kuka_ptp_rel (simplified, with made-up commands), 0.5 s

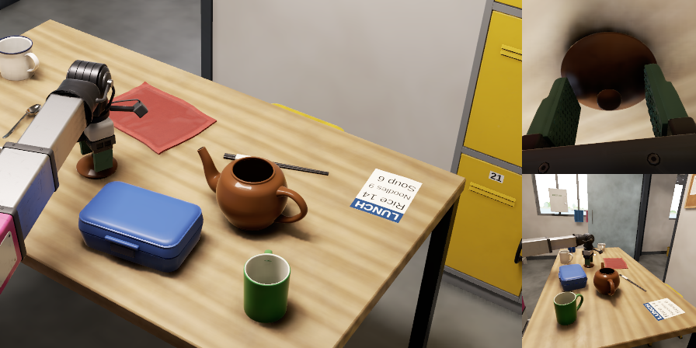R joints -111 94 139 143 0 -93 44, -350 771 35, 0 0 -100, 91 -40 0, 58. Camera 706 -290 1115, -42 68 -61, 84 55 4

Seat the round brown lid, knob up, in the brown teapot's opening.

PTP_REL {A1 -0.02, A2 -0.04, A3 0.2, A4 0.2, A5 -0.05, A6 -0.03, A7 0.01}
GRIP(12.3)
